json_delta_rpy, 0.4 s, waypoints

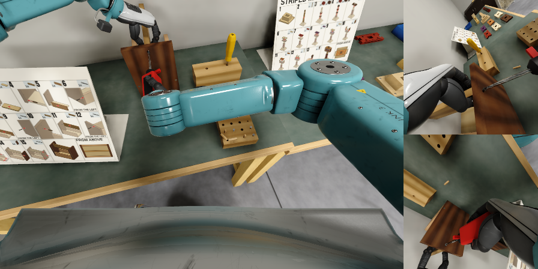R 477 121 993, 96 26 -8, -13 19 -97, 29, tips -12 24 118, 18 64 123, 6 73 125. L 649 172 992, 7 4 -100, -53 85 -1, 10, tips 5 -32 123, 22 -54 124, 3 -60 126. Base. Head 0 62. Camera 121 -1 1365, 47 0 -88, 0 -100 0

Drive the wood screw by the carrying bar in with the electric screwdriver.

{"right": {"position": {"x": 18.0, "y": 3.5, "z": 1.3}, "rotation": {"roll": 13.9, "pitch": 2.8, "yaw": -0.6}, "grip": 0.13, "thumb": {"thumb_x": 29.8, "thumb_y": 44.0, "thumb_z": -15.8}, "index": {"index_x": 2.1, "index_y": -24.5, "index_z": -10.3}, "middle": {"middle_x": -1.3, "middle_y": -17.1, "middle_z": -5.8}}, "left": {"position": {"x": 3.6, "y": 1.8, "z": -0.5}, "rotation": {"roll": 0.2, "pitch": 0.1, "yaw": 0.0}, "grip": 0.00, "thumb": {"thumb_x": 11.7, "thumb_y": -43.1, "thumb_z": -23.1}, "index": {"index_x": -2.6, "index_y": 19.4, "index_z": -9.9}, "middle": {"middle_x": 1.8, "middle_y": 22.0, "middle_z": -12.0}}, "base": {"forward": 0.1, "left": 0.1, "turn_left": 0.0}}
